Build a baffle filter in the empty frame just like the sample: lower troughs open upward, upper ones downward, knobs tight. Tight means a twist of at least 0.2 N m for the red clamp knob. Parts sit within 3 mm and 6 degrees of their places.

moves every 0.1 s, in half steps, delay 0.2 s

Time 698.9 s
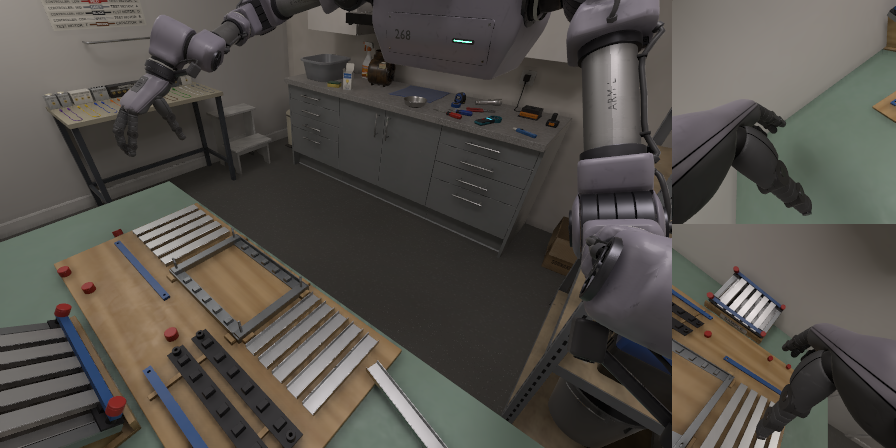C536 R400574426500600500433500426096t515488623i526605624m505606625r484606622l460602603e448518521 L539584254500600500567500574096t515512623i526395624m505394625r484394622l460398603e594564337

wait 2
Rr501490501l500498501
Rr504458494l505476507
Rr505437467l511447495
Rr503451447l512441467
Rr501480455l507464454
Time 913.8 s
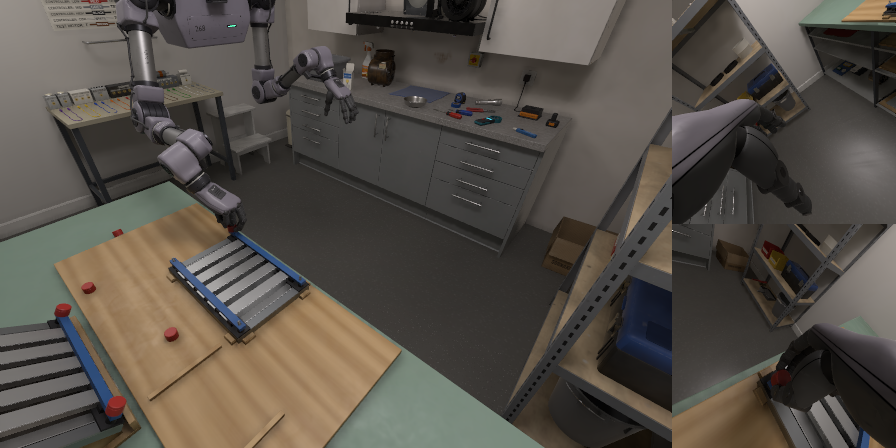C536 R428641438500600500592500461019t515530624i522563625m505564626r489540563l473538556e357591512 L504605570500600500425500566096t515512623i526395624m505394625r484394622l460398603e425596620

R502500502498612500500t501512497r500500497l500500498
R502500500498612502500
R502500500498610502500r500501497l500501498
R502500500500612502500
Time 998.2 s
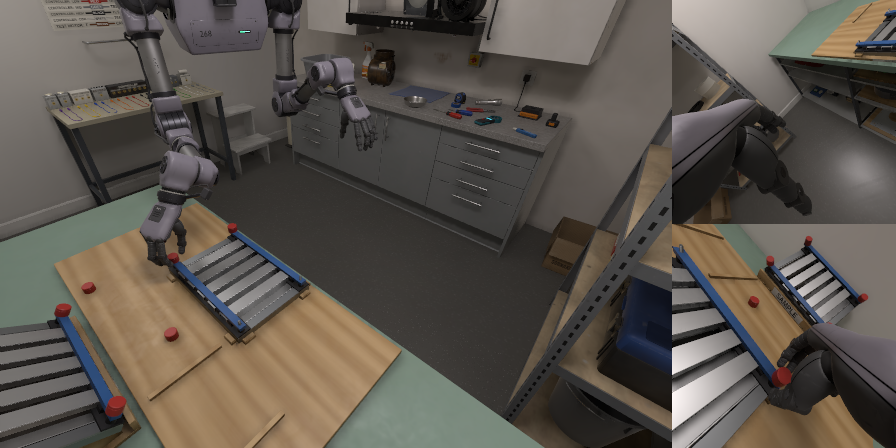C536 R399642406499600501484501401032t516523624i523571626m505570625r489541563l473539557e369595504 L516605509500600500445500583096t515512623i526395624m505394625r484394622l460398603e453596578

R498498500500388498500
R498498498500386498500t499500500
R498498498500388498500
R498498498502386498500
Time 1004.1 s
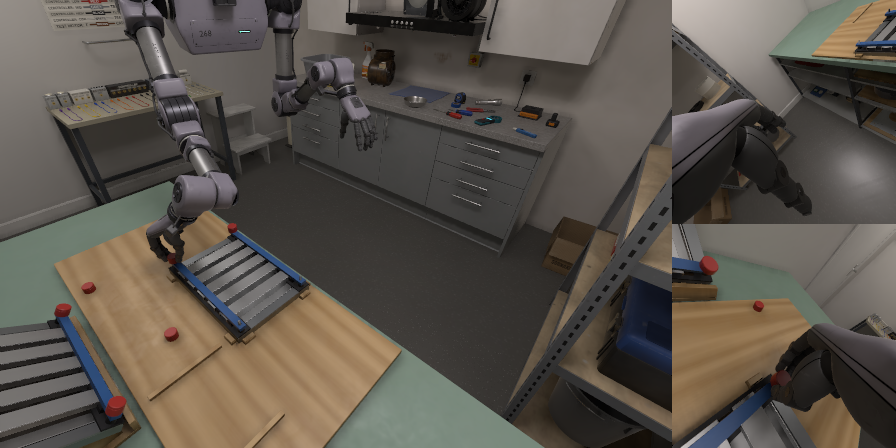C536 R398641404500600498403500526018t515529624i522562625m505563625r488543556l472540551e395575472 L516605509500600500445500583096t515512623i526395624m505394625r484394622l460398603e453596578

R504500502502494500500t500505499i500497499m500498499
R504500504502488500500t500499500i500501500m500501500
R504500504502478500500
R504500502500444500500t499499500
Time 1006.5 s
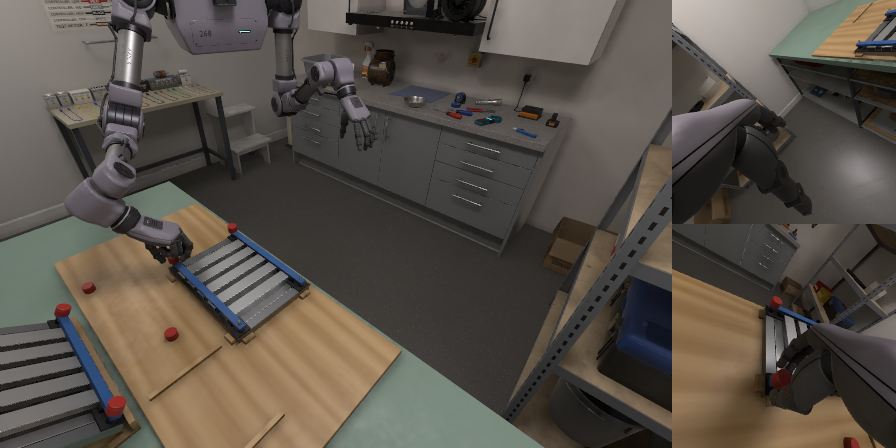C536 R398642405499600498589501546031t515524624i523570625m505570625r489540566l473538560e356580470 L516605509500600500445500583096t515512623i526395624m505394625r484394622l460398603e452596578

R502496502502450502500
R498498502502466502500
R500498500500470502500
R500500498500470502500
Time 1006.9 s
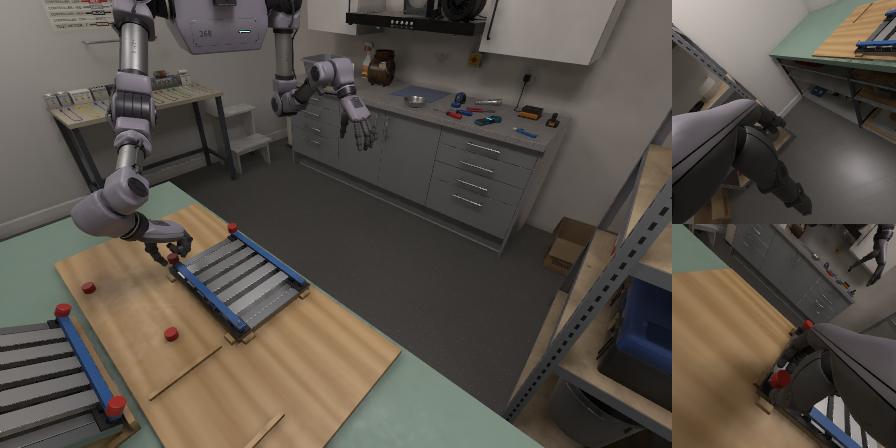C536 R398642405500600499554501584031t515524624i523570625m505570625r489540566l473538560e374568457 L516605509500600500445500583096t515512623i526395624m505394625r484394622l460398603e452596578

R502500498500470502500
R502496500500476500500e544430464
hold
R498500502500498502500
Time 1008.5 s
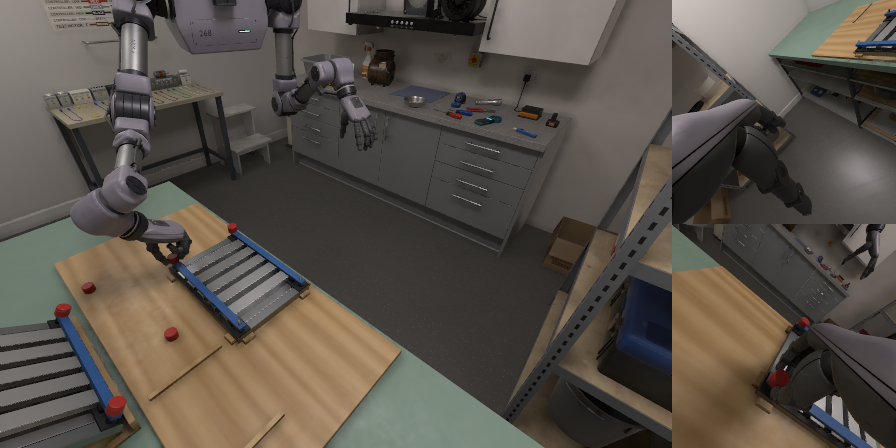C536 R399641405500600499569501572021t514526625i522564626m505561626r489540566l473538560e370571460 L516605509500600500445500583096t515512623i526395624m505394625r484394622l460398603e453596578

R496500502498608498500t503529489i499483494m500489494r500500497
R496500502498610496500t504531487i498481493m500487493r500500497l500500497
R498500502498610496500m500486493r500500497
R498500502498614498500t505530488r500500497l500500498
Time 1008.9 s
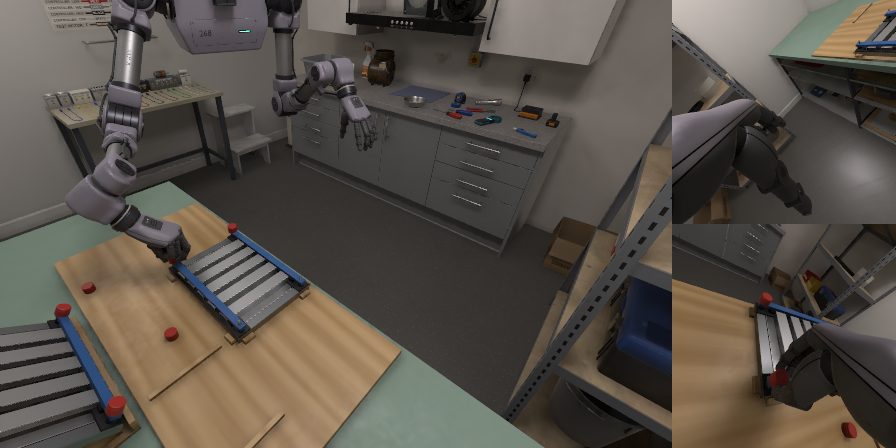C536 R398642405499600500600501505017t513530624i522563626m505561625r489540563l473538557e350583476 L516605509500600500445500583096t515512623i526395624m505394625r484394622l460398603e453596578

R498500504498612498500r500500497l500500498
R500500504498614498500t506529488r500501497l500500498
R500500504498612500500
R500500504498612500500r500501498l500501498
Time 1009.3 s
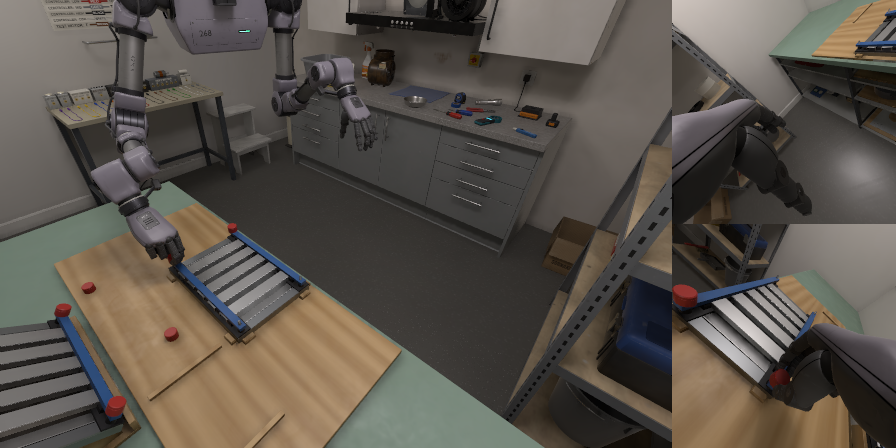C536 R398642405500600500570500428017t512530624i522563626m505561625r489540559l473538555e348591495 L516605509500600500445500583096t515512623i526395624m505394625r484394622l460398603e453596578

R500500504498614500500
R502500504500612502500r500501498l500501498
R502500504500610502500
R502500504500610502500
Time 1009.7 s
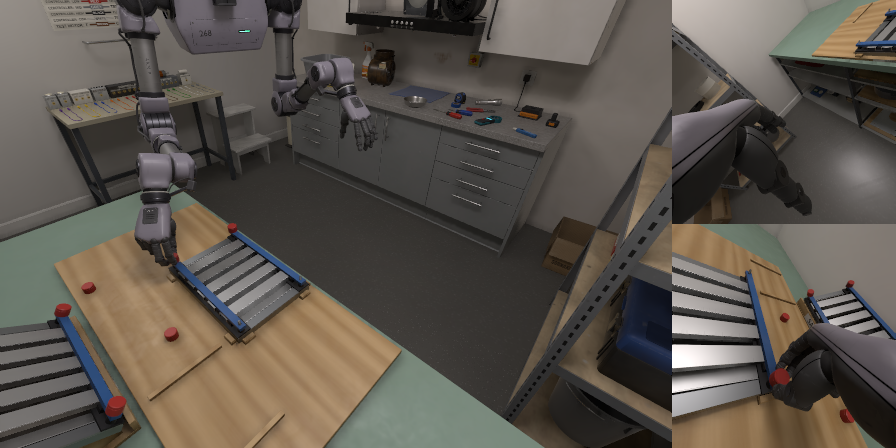C536 R398642405501600500504500400017t514531624i522564626m505561625r488541557l473539553e361594504 L516605509500600500445500583096t515512623i526395624m505394625r484394622l460398603e452596578

R504500502500604502500t505528489i498480492r500501499l500501499
R504500502500594502500
R502498502500560502500
R502498502502520502500
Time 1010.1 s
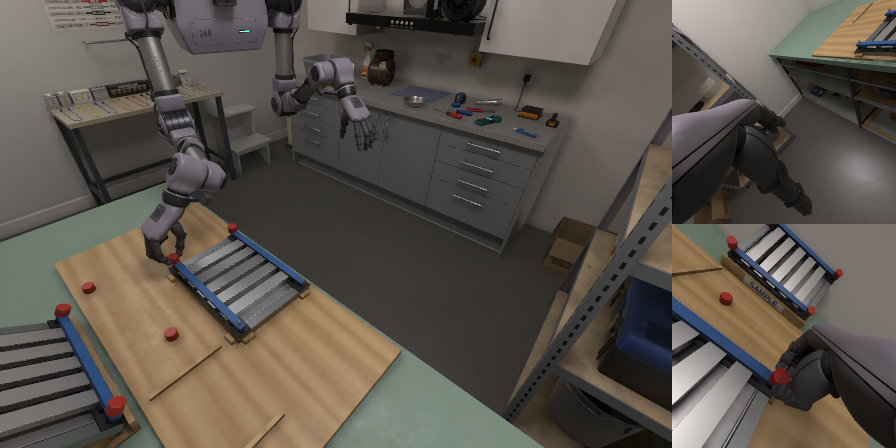C536 R398642405501600499425500433017t514531624i522564626m505561625r488543555l472540551e382591497 L516605509500600500445500583096t515512623i526395624m505394625r484394622l460398603e452596578

hold
hold
hold
R504498500500508500500
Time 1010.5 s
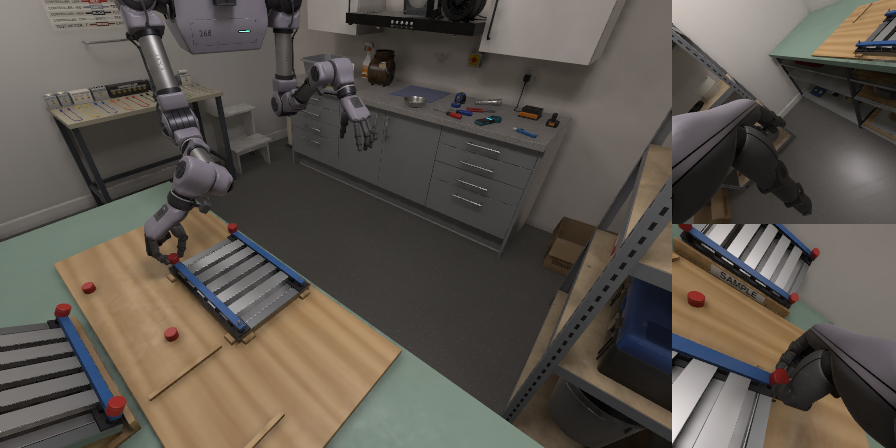C536 R398642405500600499420499440017t515531624i522564626m505561625r488543555l472540551e384590495 L516605509500600500445500583096t515512623i526395624m505394625r484394622l460398603e452596578

R504498500500518500500
R504498500500530500500
R504500500502542500500
R504500500502564498500
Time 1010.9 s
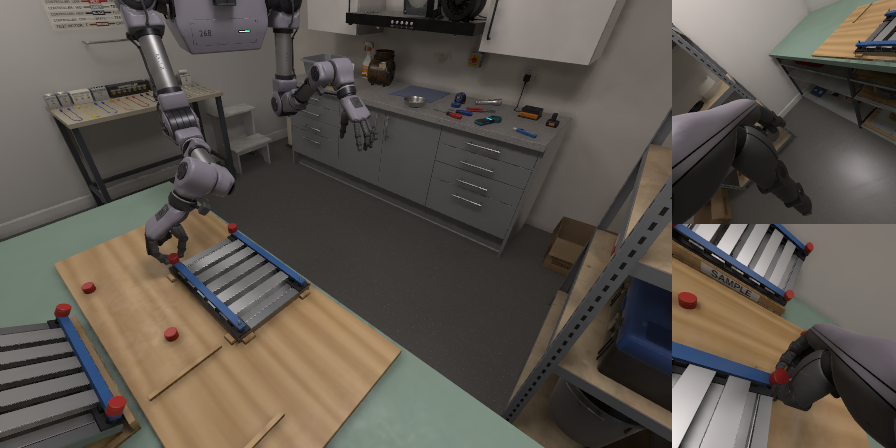C536 R398642405500600499413499451017t515531624i522564626m505561625r488543555l472540551e386588492 L516605509500600500445500583096t515512623i526395624m505394625r484394622l460398603e452596578

R504498500500582498500
R504498500500586500500t503529489
R504498498502578500500
R504498500502548500500
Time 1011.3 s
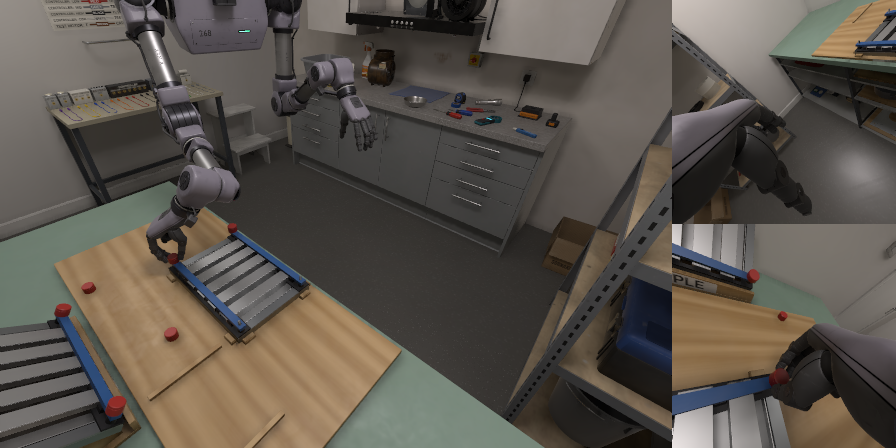C536 R398642405500600498400500496017t515531624i522564626m505561625r488543555l472540551e391583483 L516605509500600500445500583096t515512623i526395624m505394625r484394622l460398603e452596578

hold
hold
hold
R502498498t504522492i499485495m500490495
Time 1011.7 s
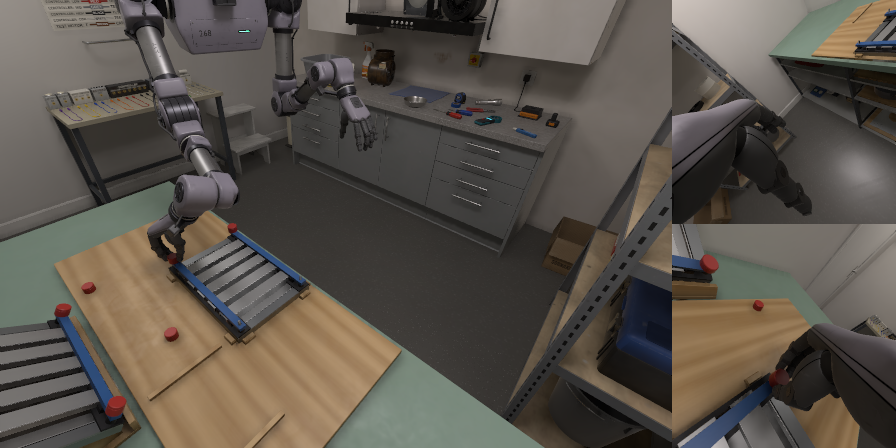C536 R398642405499600499403500525017t513530624i522563626m505561625r488543555l472540551e395575473 L516605509500600500445500583096t515512623i526395624m505394625r484394622l460398603e452596578

R502500498500496500500t501508498i500495499m500496499
R502498498500492500500t500499500i500501500m500501500
R502498498500490498500
R502500498500486500500t500499500
R502500498500474500500i500500499m500500499
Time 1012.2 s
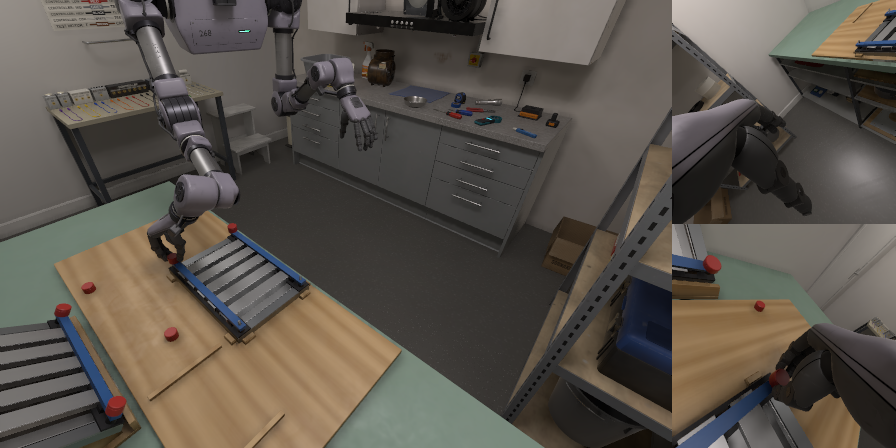C536 R399641405500600499402500521020t513529624i522565626m505563625r488543555l472540551e395576474 L516605509500600500445500583096t515512623i526395624m505394625r484394622l460398603e452596578

R502500498500440500500t500497500i500502500m500502500
R502500500500406500500t500494500i501505500m500507500r500499503l500499502
R500500502500390500500t501495500i501505499m500507500r500497506l500499504
R500500502500390500500t502498500i500503499r500498508l500499504
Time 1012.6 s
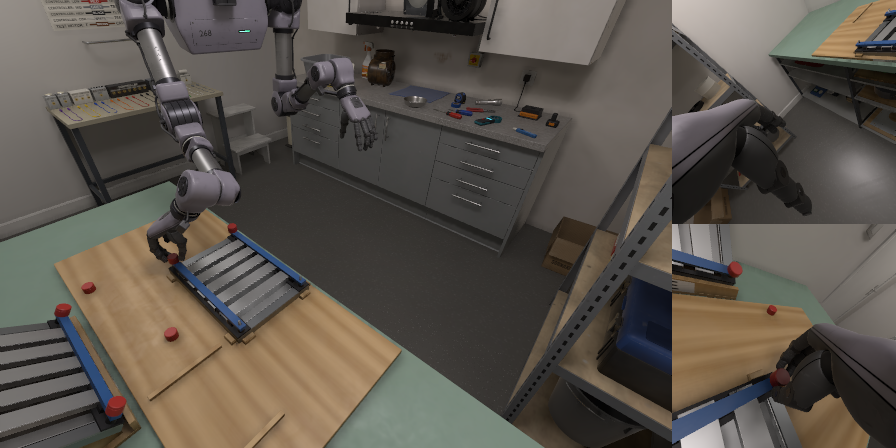C536 R399641404500600500401500488025t513527624i522568626m505565625r488543555l472540551e390584485 L516605509500600500445500583096t515512623i526395624m505394625r484394622l460398603e452596578

R500502502498390502500i500500499m500501500l500499505
R498502502498390500500i500499500m500499500r500500504l500499504
R498502502500386500500l500499503
R496498500498388500500r500500502
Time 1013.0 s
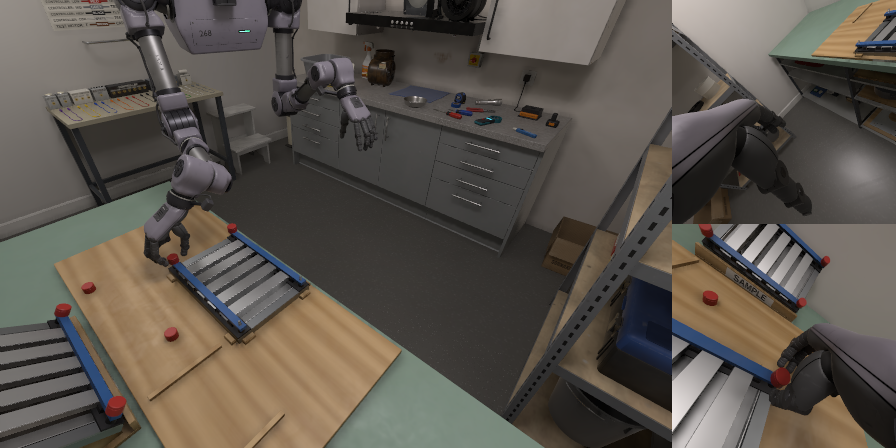C536 R399642405500600500442500419033t515523624i523571625m505571625r489541564l473538557e377593501 L516605509500600500445500583096t515512623i526395624m505394625r484394622l460398603e453596578

R498498502498388498500l500500501
R498500502500388498500
R498500500500388500500
R498500498500386498500
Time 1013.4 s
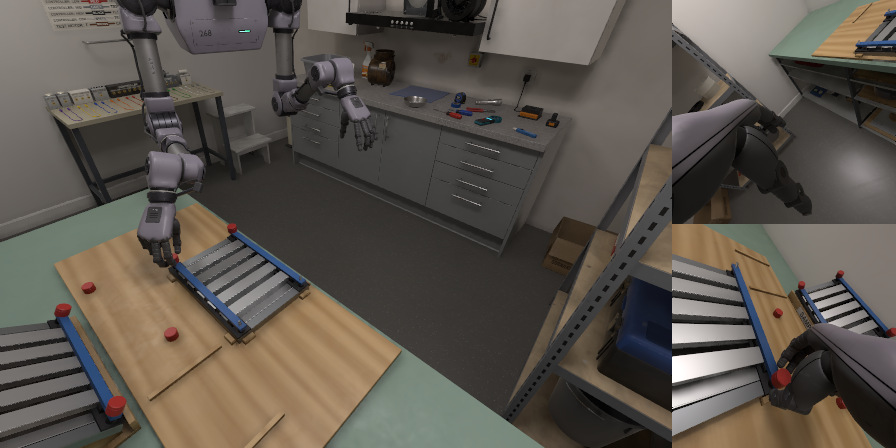C536 R399642405499600500511500401032t515523624i523570625m505570625r489540566l473538559e363594504 L516605509500600500445500583096t515512623i526395624m505394625r484394622l460398603e453596578

R498500500502390498500
R496500498504388498500
R498498498504390498500
R498496498502388498500
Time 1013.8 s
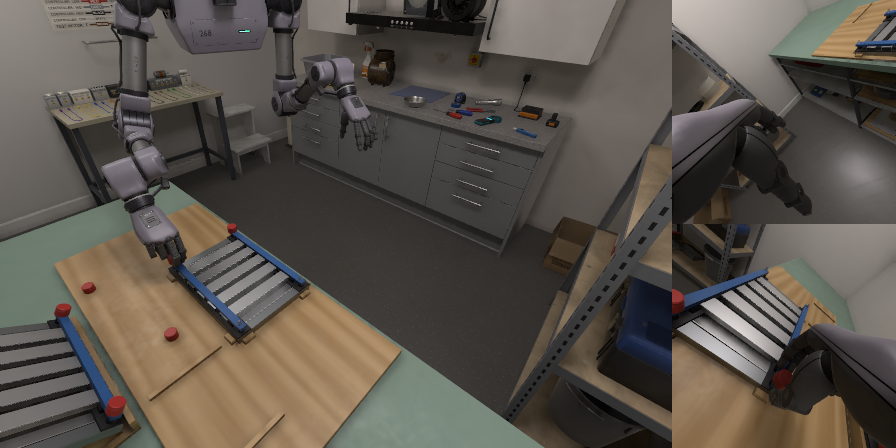C536 R398642406498600499587501451032t515523624i523570625m505570625r489540566l473538559e346588488 L516605509500600500445500583096t515512623i526395624m505394625r484394622l460398603e452596578

R498498498502388500500
R498498498502390500500
R502496498504410500500
R502496500504432500500
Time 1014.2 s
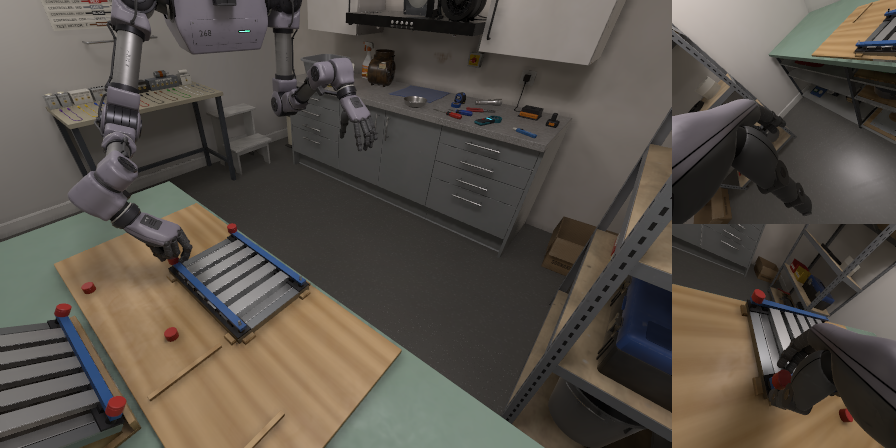C536 R398642405499600498598501522032t515523624i523570625m505570625r489540566l473538559e353582473 L516605509500600500445500583096t515512623i526395624m505394625r484394622l460398603e452596578

R500498502504462502500
hold
hold
hold
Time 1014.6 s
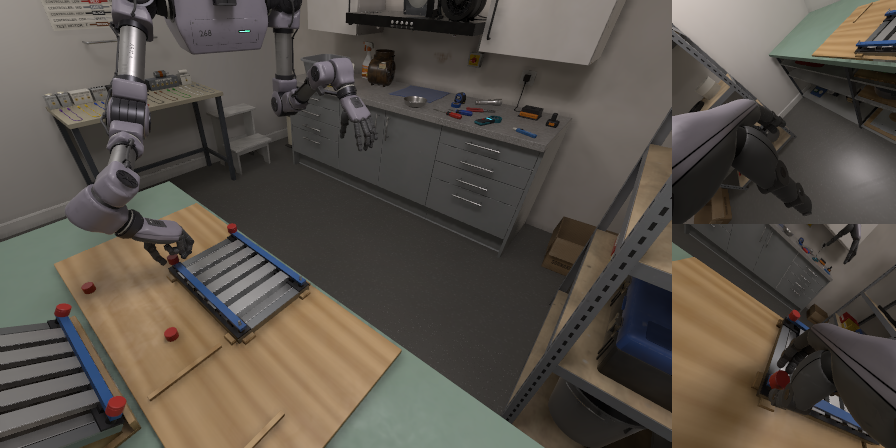C536 R398641405500600499574501567032t515523624i523570625m505570625r489540566l473538559e367573462 L516605509500600500445500583096t515512623i526395624m505394625r484394622l460398603e452596578

R502500500500500500500
hold
R500500500500504500500t500503500i500498500m500497500
R500500498500508500500t500505500i500496500m500495500
R500502498500534500500m500495500
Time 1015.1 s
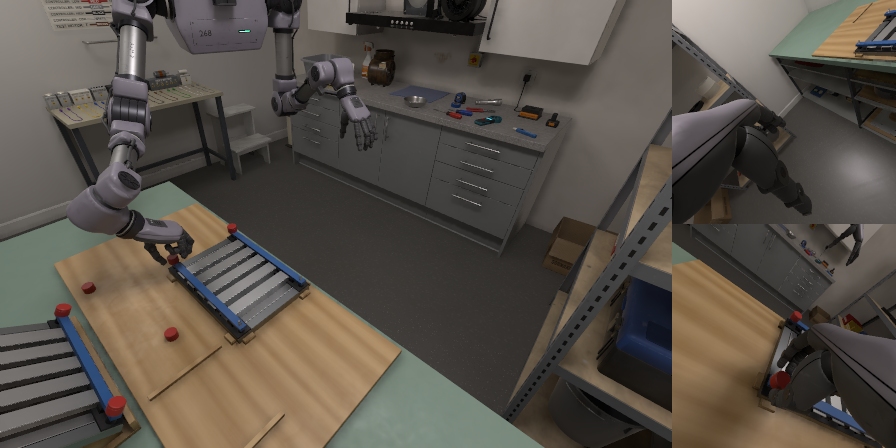C536 R398641405500600499575501567031t515524624i523570625m505569625r489540566l473538559e367573462 L516605509500600500445500583096t515512623i526395624m505394625r484394622l460398603e452596578

R500502498500576500500t500504500i500496500m500495500
R498500502500602498500t500499500i500496500m500495500
R498500504500610498500i500496500m500495500
R500500502498598498500t501505499i500499500m500497499
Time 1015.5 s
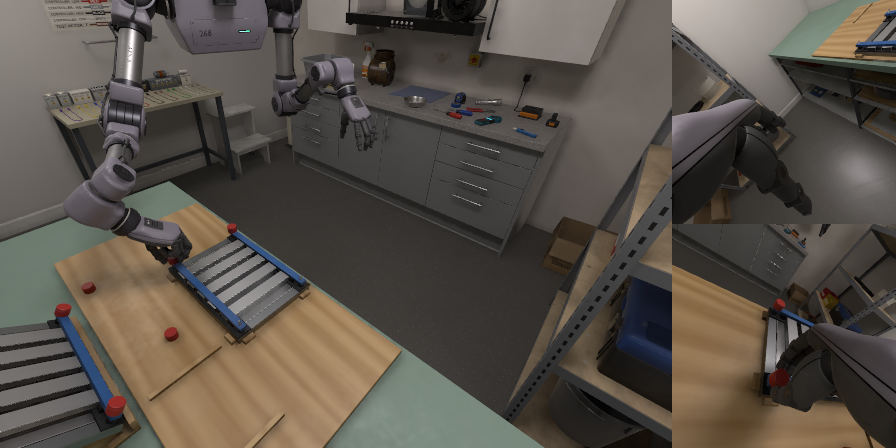C536 R398642404499600500597501524022t515528624i522565625m505564626r489540566l473538559e354581472 L516605509500600500445500583096t515512623i526395624m505394625r484394622l460398603e453596578

R498500500498580498500t502518495i500494498m500492496r500500498l500500498
R498500502498554498500t503528490i499489496m500487493r500500497
R500498500498524498500t504529488i499487495m500484492r500500497l500500497
R500498500t504528489i499486495m500483492r500500497
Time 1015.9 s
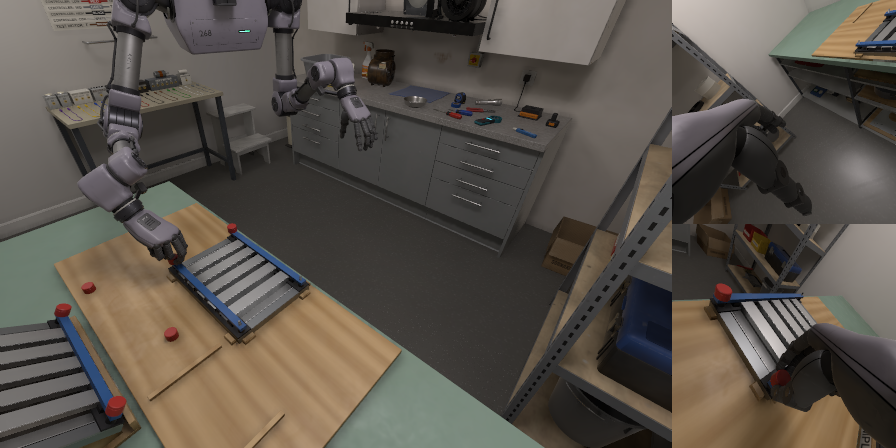C536 R398642405499600500594501466018t514531624i522563625m505564626r489541564l473538558e346587486 L516605509500600500445500583096t515512623i526395624m505394625r484394622l460398603e453596578

Rr500500497l500500498
Rr500500497l500500498
Rr500500497l500500498
hold
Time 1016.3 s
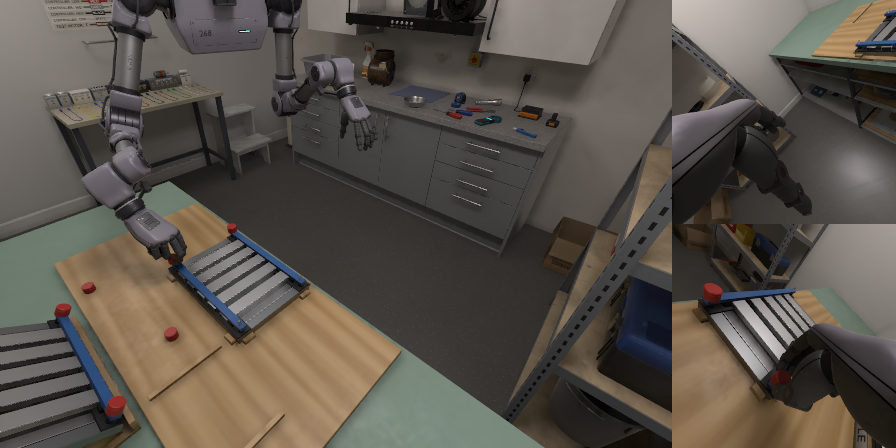C536 R398642405500600499593500464017t514531624i522563625m505563625r489541561l473538555e345587486 L516605509500600500445500583096t515512623i526395624m505394625r484394622l460398603e452596578

Rt505528489r500501497l500501498
hold
hold
R500498500500528500500r500501499l500501498
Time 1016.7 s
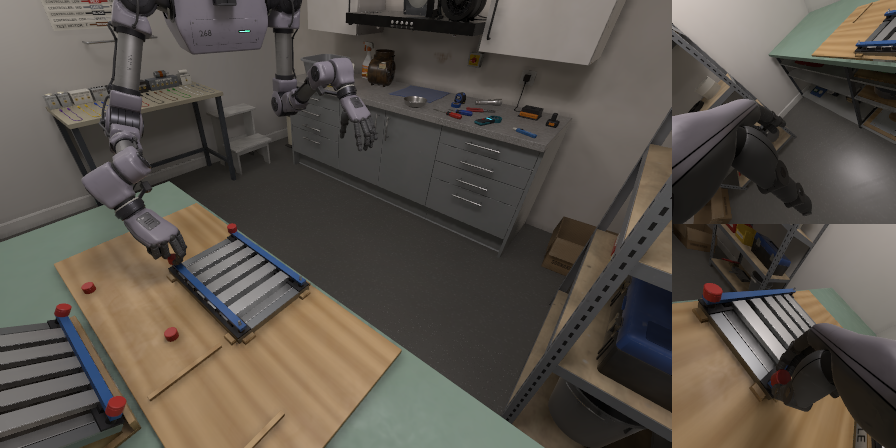C536 R398642405500600499593500464017t514531624i522563625m505563625r488541557l473538553e345587486 L516605509500600500445500583096t515512623i526395624m505394625r484394622l460398603e452596578

R500498500500558500500
R500498500500576500500
R500498500500586500500
R500498502498590500500
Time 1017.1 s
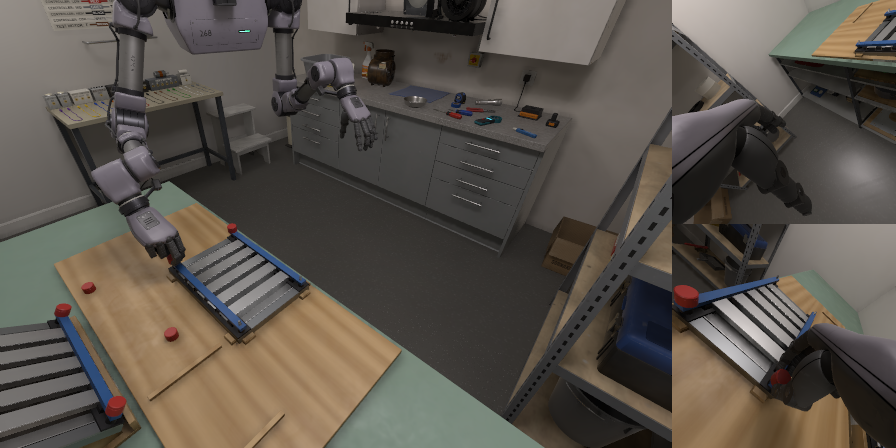C536 R398642405500600500575500434017t514531624i522563625m505563625r488542556l472539551e348590494 L516605509500600500445500583096t515512623i526395624m505394625r484394622l460398603e452596578

R500498502498582500500
R500498500498552500500
hold
hold
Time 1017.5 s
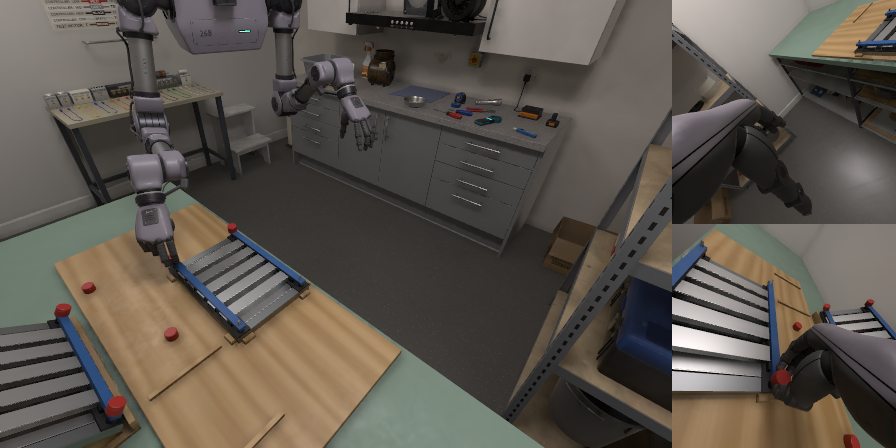C536 R399642405501600500529500404017t513531624i522563625m505564626r488542556l472539551e358594503 L516605509500600500445500583096t515512623i526395624m505394625r484394622l460398603e452596578

hold
R498498500500528502500t508528489r500501500l500501500
R498498500500554502500
R500498500500560500500
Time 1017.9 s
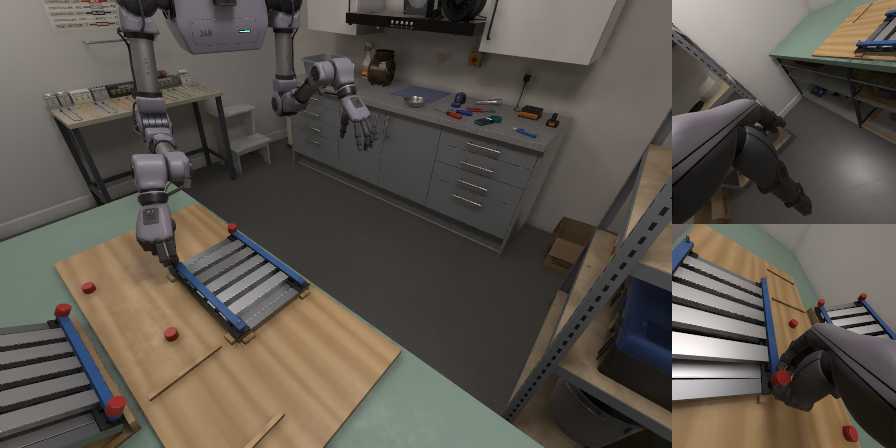C536 R399642405500600500521500402017t513531624i522563625m505563626r488543556l472540551e360594503 L516605509500600500445500583096t515512623i526395624m505394625r484394622l460398603e452596578

R498498502500550500500
R498498502500532500500
hold
hold
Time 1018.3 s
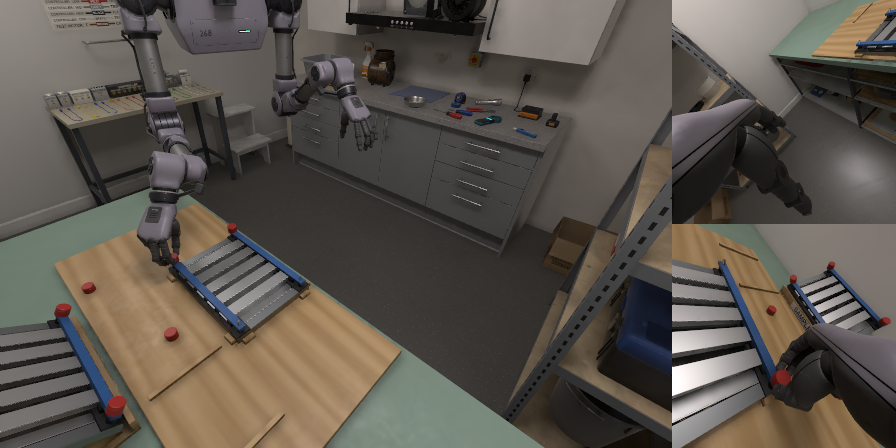C536 R399642405500600500488500401017t513531624i522563625m505564626r488543556l472540551e367594504 L516605509500600500445500583096t515512623i526395624m505394625r484394622l460398603e452596578

Rt509528489
R498500500500500500500
hold
hold
hold
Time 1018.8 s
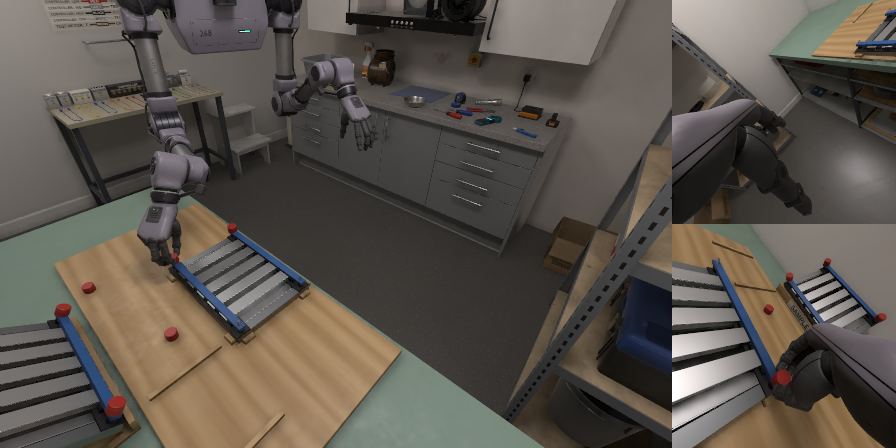C536 R399642405501600499487499401017t513531624i522562625m505564626r488543556l472540551e368594504 L516605509500600500445500583096t515512623i526395624m505394625r484394622l460398603e452596578

R500500500500500500500
Rt509529488
hold
hold
hold
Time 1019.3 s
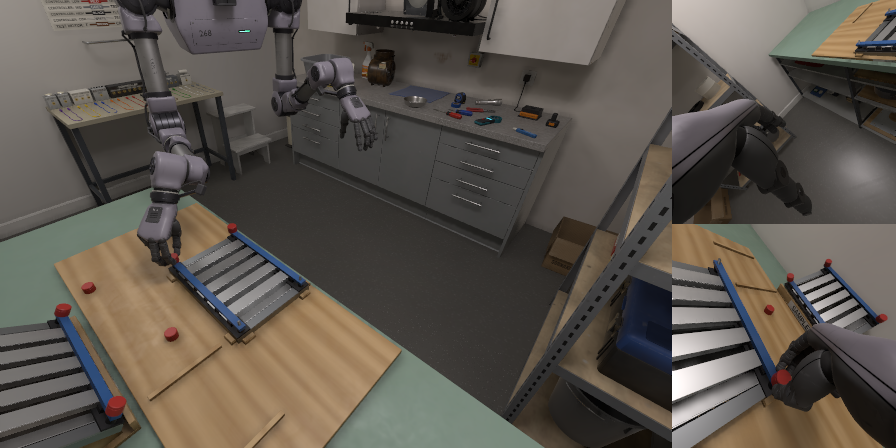C536 R399642405501600499487499401016t517532624i522562624m505564626r488543556l472540551e368594504 L516605509500600500445500583096t515512623i526395624m505394625r484394622l460398603e452596578

Rt504527489
R498498502500500500500t502516495i499493498m500490496
R496498502500498502500t500501500i500499500m500499500
R496498502500494502500t500499500i500501500m500501500
R496498502500490502500
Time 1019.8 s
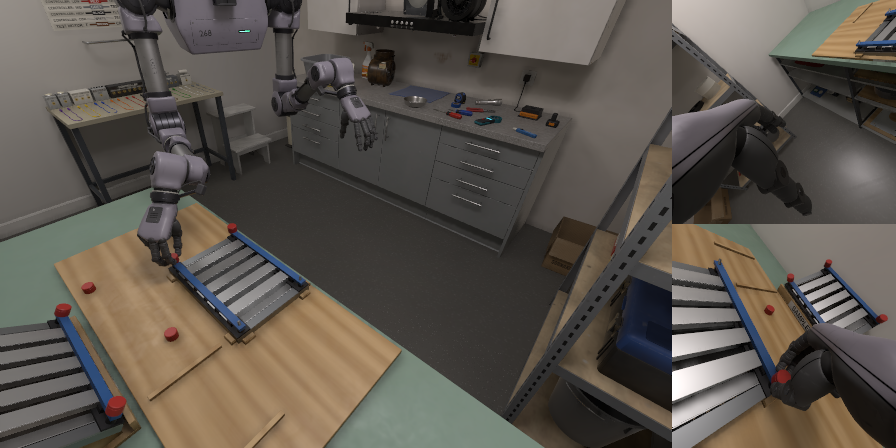C536 R399642405500600499488499401018t517531624i522563625m505564626r488543556l472540551e368594504 L516605509500600500445500583096t515512623i526395624m505394625r484394622l460398603e452596578

R496498502500486500500t501500499i500500499m500500499
R498498500500484500500t500499500i500500499
R498490500502486500500t500496500i500503500m500503500
R498470500t499490500i501508500m500508499r500498504l500498504
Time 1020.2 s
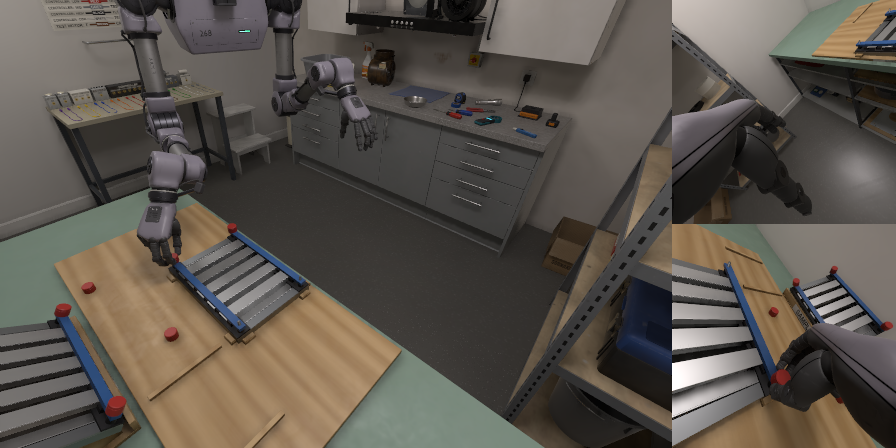C536 R399641405500600499496499400021t518530624i522565625m505566626r488543556l472540551e366594504 L516605509500600500445500583096t515512623i526395624m505394625r484394622l460398603e452596578

R482462496500504500500t498490500i501511500m500509499r500497506l501497505
R450476484500514500500i501507501m500506500r500497507l501498506
R422492475500522500500i500502501r500499505l500499504
R408498469500526500500r500500504l500500503
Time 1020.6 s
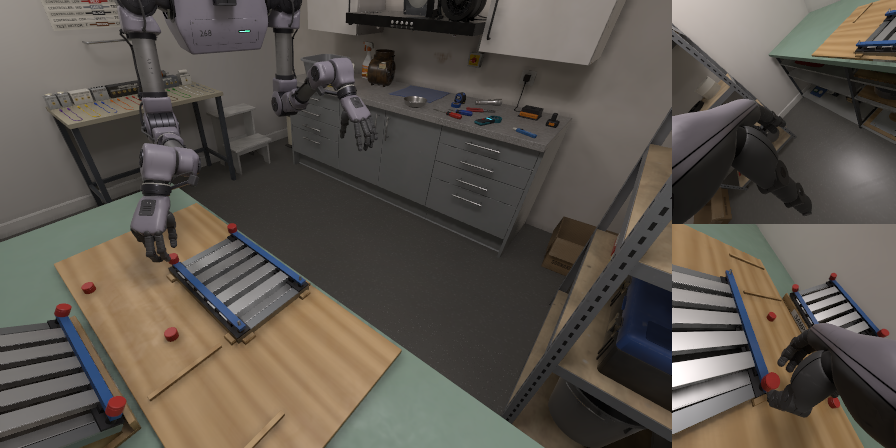C536 R396636404500600499498499400040t516520624i523575625m505574625r489541561l473538555e364594504 L516605509500600500445500583096t515512623i526395624m505394625r484394622l460398603e452596578

R404500467500528500500m500499500l500500502
R404500467500528500500
R402498469500528500500
R402500469500530500500
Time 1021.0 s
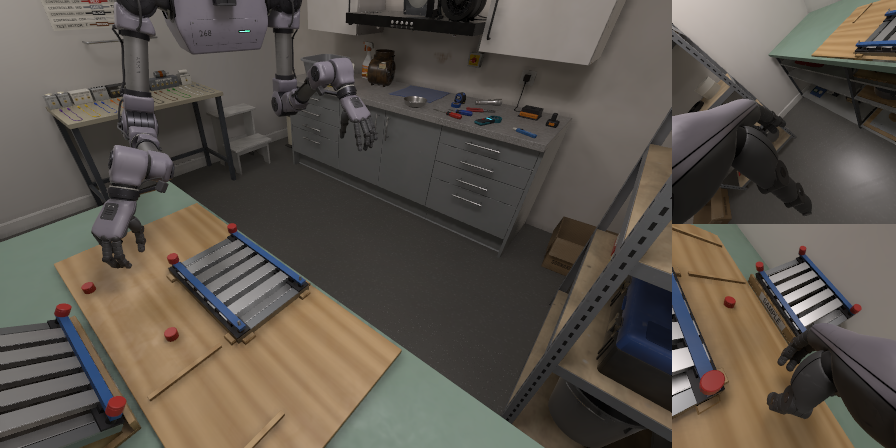C536 R373635397500600500476500403042t516518624i523575626m505575625r489540566l473537559e346591496 L516605509500600500445500583096t515512623i526395624m505394625r484394622l460398603e453596578

R410504469500528502500
R428516475500522502500
R450528484498514500500
R478536494
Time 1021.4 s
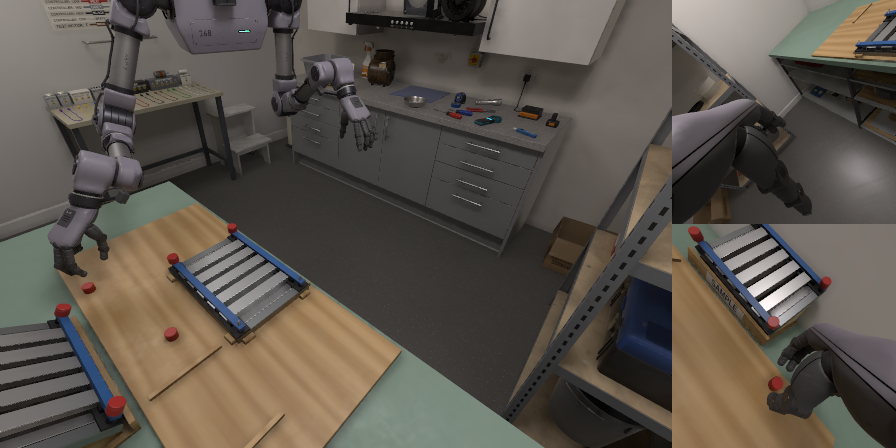C536 R354637390500600500457500410042t516518624i523575626m505575625r489540566l473537559e336586490 L516605509500600500445500583096t515512623i526395624m505394625r484394622l460398603e452596578

R496534498
R502518500
R500506500
hold
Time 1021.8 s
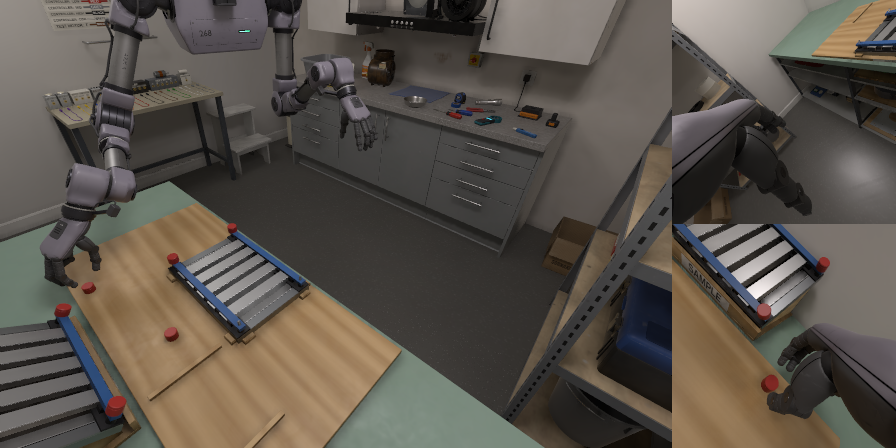C536 R351643389500600499455499411042t516518624i523575626m505575625r489540566l473537559e337586490 L516605509500600500445500583096t515512623i526395624m505394625r484394622l460398603e452596578

hold
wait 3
R500502502
hold
hold
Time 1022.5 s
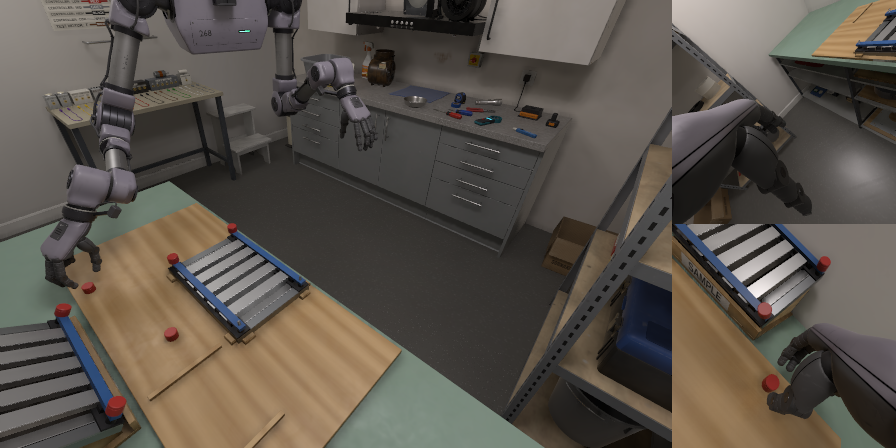C536 R351643389500600499455499411042t516518624i523575626m505575625r489540566l473537559e337586490 L516605509500600500445500583096t515512623i526395624m505394625r484394622l460398603e452596578

hold
R500518496502500500500
R500536494
R500538496
R500528498
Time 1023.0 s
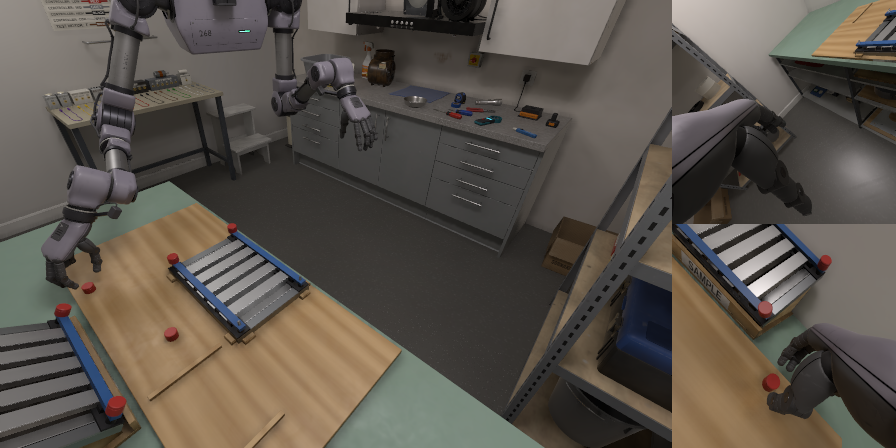C536 R351646389500600500455500411042t516518624i523575626m505575625r489540566l473537559e339586489 L516605509500600500445500583096t515512623i526395624m505394625r484394622l460398603e452596578

R498516500
R500506500
hold
hold
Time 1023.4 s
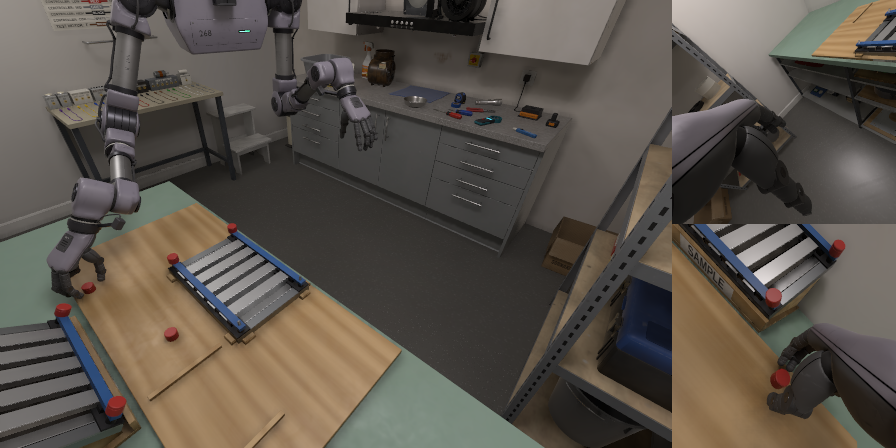C536 R351651389500600500455500411042t516518624i523575626m505575625r489540566l473537559e341587489 L516605509500600500445500583096t515512623i526395624m505394625r484394622l460398603e452596578

Rt499501501i500497500m500498500
Rt499504501i499494500m500495500
Rt500505500i499494500m500495500
Rt500506500i499494500m500495500
Rt500505500i499494500m500495500
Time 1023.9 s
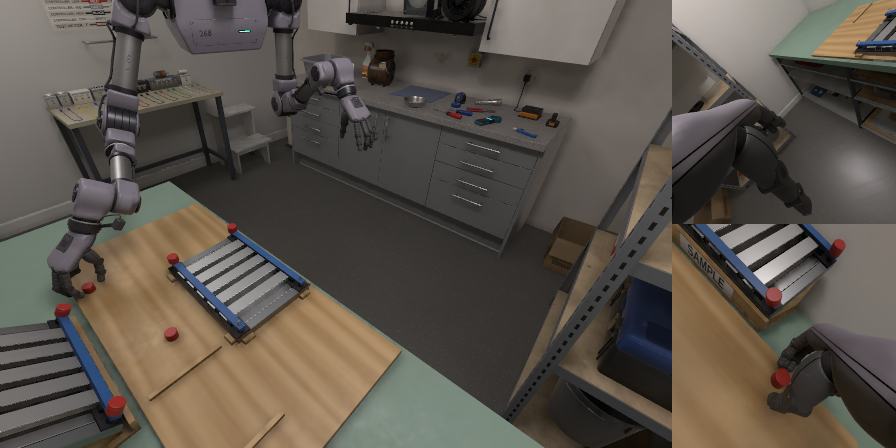C536 R351651389500600500455500411038t515519625i523572626m505572625r489540566l473537559e341587489 L516605509500600500445500583096t515512623i526395624m505394625r484394622l460398603e452596578

Rt500505500i499494500m500495500
Rt500505500i499493500m500495500
Rt500505500i499493500m500495500
Rt500500499i500498499m500495500
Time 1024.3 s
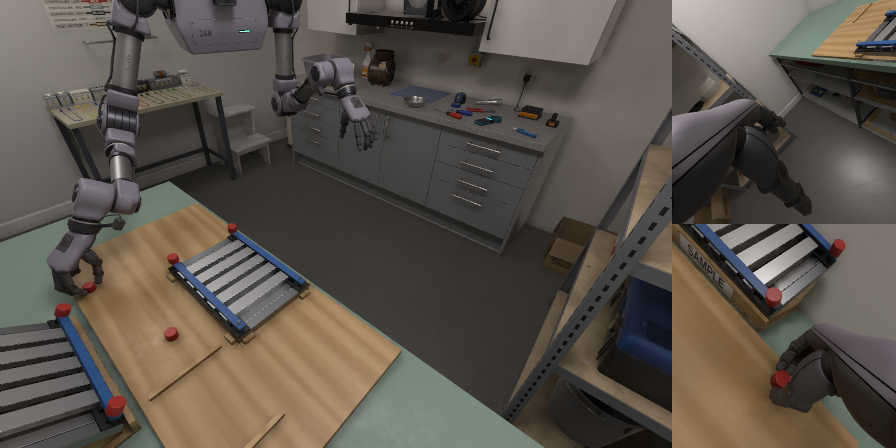C536 R351651389500600500455500411024t515526625i522564626m505566625r489540566l473537559e341587489 L516605509500600500445500583096t515512623i526395624m505394625r484394622l460398603e452596578

Rt501505498i500496498m500499499
R500496500t501512497i500494498m500498498r500500498l500500499
R500478500t501516496i499493498m500496497r500500497l500500497
R500456500t501514497i499492498m500495498r500500497
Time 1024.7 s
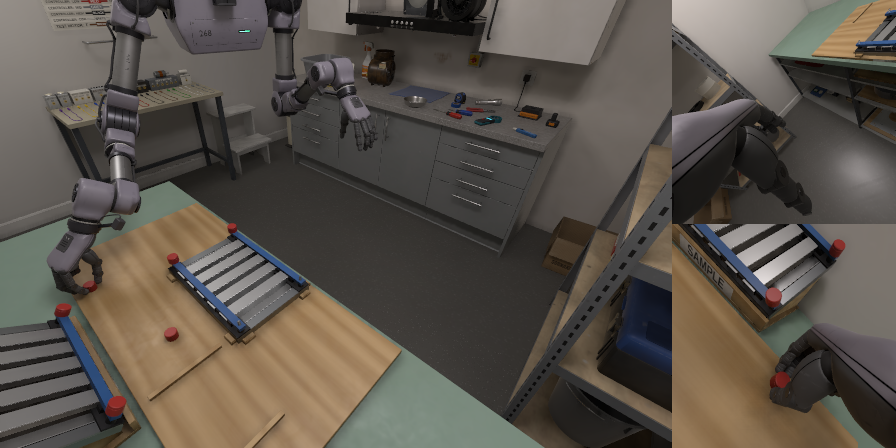C536 R351651389500600500455500411020t515526624i522561625m505562625r489540566l473537559e341587489 L516605509500600500445500583096t515512623i526395624m505394625r484394622l460398603e452596578

R502432502r500500497l500500497
R506422504500498500500t502513497i499491497m500494498r500500497
R506444504502486500500t502512497i499492497m500495498r500500497l500500498
R506476504502470502500t502514496i499491497m500494498r500501497l500500498
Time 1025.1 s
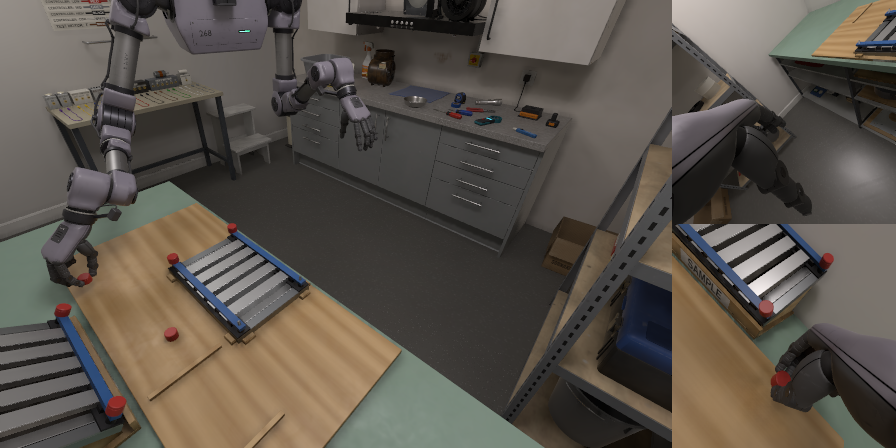C536 R351640389500600499455500411018t515528624i522561626m505563625r489540562l473537556e335585489 L516605509500600500445500583096t515512623i526395624m505394625r484394622l460398603e453596578

R506492504500462500500r500501497l500501498
R504496504500462500500l500501498
R504494502500462500500t502515496r500501498l500501498
R506494502500462498500
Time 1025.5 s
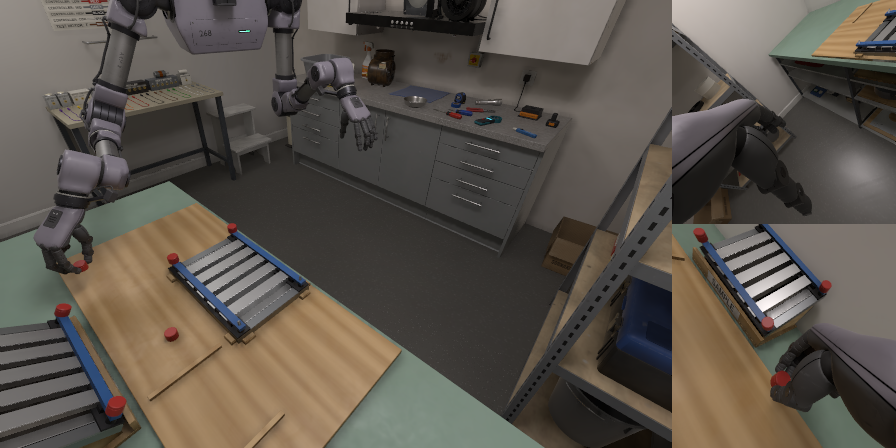C536 R352635390499600500476500403018t515528624i522561626m505562625r488541558l473538553e328582491 L516605509500600500445500583096t515512623i526395624m505394625r484394622l460398603e453596578

R504498504500462498500
R504498504500462500500r500501499l500501499
R506498504500464500500
R506496502500464498500
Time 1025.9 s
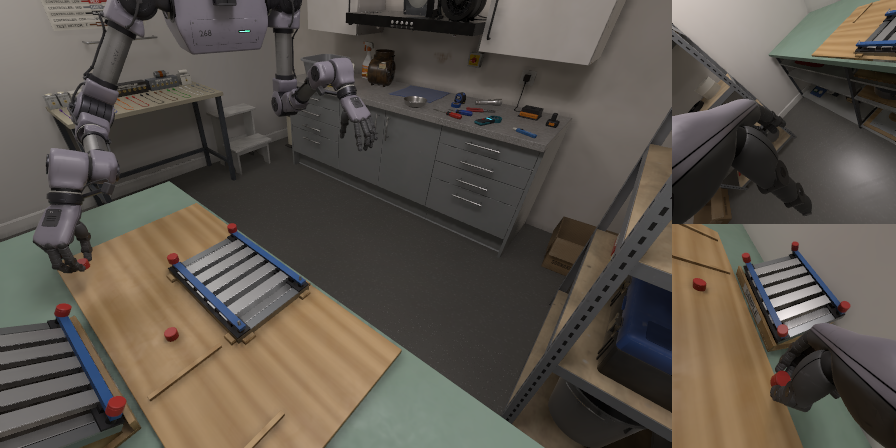C536 R353634391499600500504500400018t515528624i522561626m505562625r488542556l473539552e321578491 L516605509500600500445500583096t515512623i526395624m505394625r484394622l460398603e453596578

R506498502500462498500
R506498504500462500500
R506498504500462500500
R506500504500462500500
